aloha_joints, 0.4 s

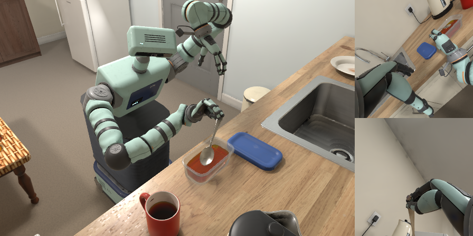R joints 99 47 -60 114 98 115 -137, 671 -91 114, 98 -21 2, -4 -9 100, 0, tips 14 35 104, 20 44 106, 5 43 105. L joints 168 62 -86 100 144 -116 112, 503 66 164, 0 0 -100, -100 0 0, 81, tips 13 10 103, 18 -89 104, 3 -90 105. Torso joints 36. Camera 1048 -659 616, -56 57 -60, 71 70 0
[2.930, 1.077, -1.506, 1.747, 2.513, -2.023, 1.951, 1.00, 0.013, 0.010, 0.103, 0.018, -0.089, 0.104, 0.003, -0.090, 0.105, 1.729, 0.816, -1.040, 1.985, 1.702, 2.008, -2.399, 0.00, 0.014, 0.035, 0.104, 0.020, 0.044, 0.106, 0.005, 0.043, 0.105, 0.036]

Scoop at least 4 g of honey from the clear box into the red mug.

[2.930, 1.077, -1.506, 1.747, 2.512, -2.023, 1.951, 1.00, 0.013, 0.010, 0.103, 0.018, -0.089, 0.104, 0.003, -0.090, 0.105, 1.682, 0.891, -1.082, 2.025, 1.680, 1.935, -2.298, 0.00, 0.015, 0.062, 0.090, 0.016, 0.027, 0.097, 0.004, 0.031, 0.099, 0.036]
